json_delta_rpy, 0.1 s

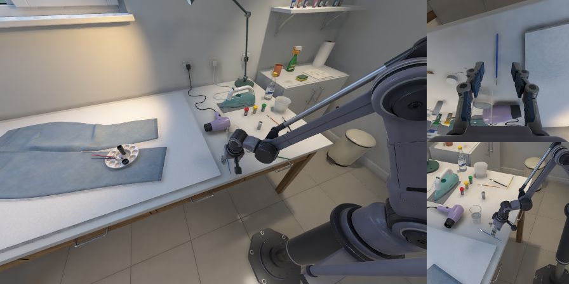R 429 230 809, 27 -7 -96, 26 97 0, 48. Camera 74 452 1386, 64 -24 -73, -35 -94 0

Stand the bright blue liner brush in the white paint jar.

{"arm": {"position": {"x": 3.4, "y": -1.0, "z": -11.2}, "grip": 0.16}}
